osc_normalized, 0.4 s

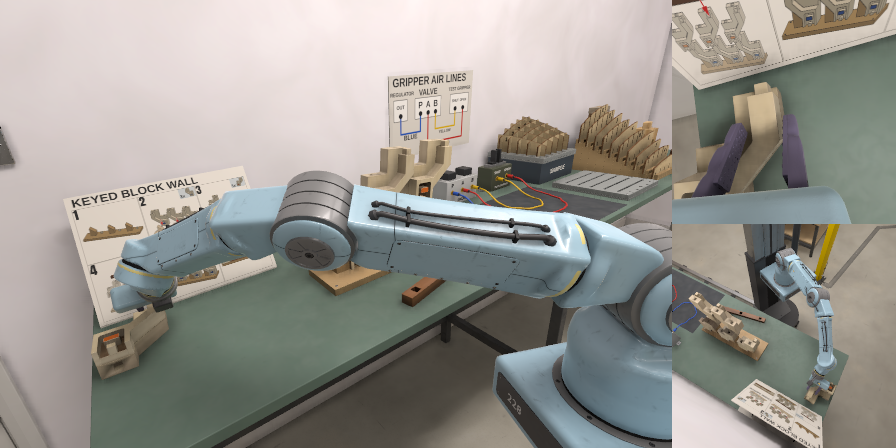R 755 -392 69, 23 -66 -72, -94 -33 0, 39. Camera 479 292 455, -13 -92 -37, -98 17 -8

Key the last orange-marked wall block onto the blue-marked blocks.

[0.017, -0.042, -0.047, 0.000, 0.000, 0.000, -0.09]
